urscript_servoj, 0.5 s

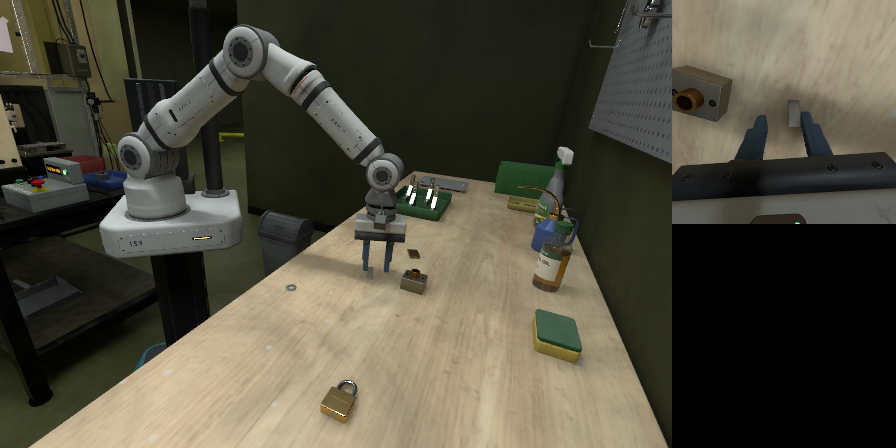R joints -54 48 83 0 48 76, 427 507 28, 0 0 -100, -37 -93 0, 38. Torso joints 537. Camera 1048 187 409, -88 30 -38, 31 95 5
servoj([-0.9443, 0.8365, 1.4557, 0.0004, 0.8464, 1.3267])
rq_move(167)
set_torso([0.537])

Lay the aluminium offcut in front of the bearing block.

servoj([-0.9472, 0.8479, 1.4266, 0.0005, 0.8642, 1.3297])
